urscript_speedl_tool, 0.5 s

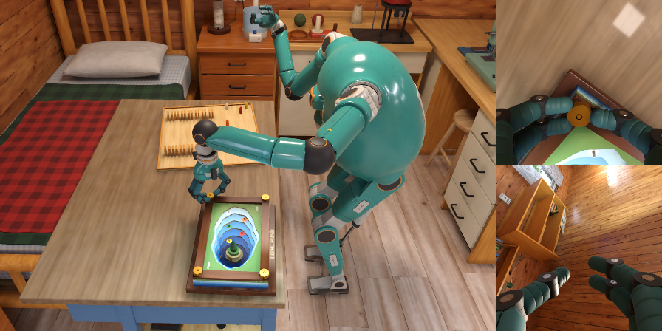R 45 577 1741, -42 -56 -72, 87 -47 -15, 20, tips 0 -20 145, 12 18 147, -12 18 147. L -111 862 928, 0 100 0, 85 0 52, 17, tips 0 19 130, 12 -15 131, -12 -14 131. Base. Camera 1765, 0 62 78, 100 0 0

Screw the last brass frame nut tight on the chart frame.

speedl(in_tool([0.000, 0.000, 0.000, 0.00, 0.00, 0.00]), a=5) # right
rq_move(213) # right
set_thumb([0.000, 0.000, 0.000]) # right
set_index([0.000, 0.000, 0.000]) # right
set_middle([0.000, 0.000, 0.000]) # right
speedl(in_tool([0.001, 0.001, -0.001, -0.01, 0.01, 0.48]), a=5) # left
rq_move(208) # left
set_thumb([0.000, 0.017, 0.004]) # left
set_index([0.000, -0.015, 0.003]) # left
set_middle([0.000, -0.016, 0.005]) # left
set_base([0.000, 0.000, 0.000])
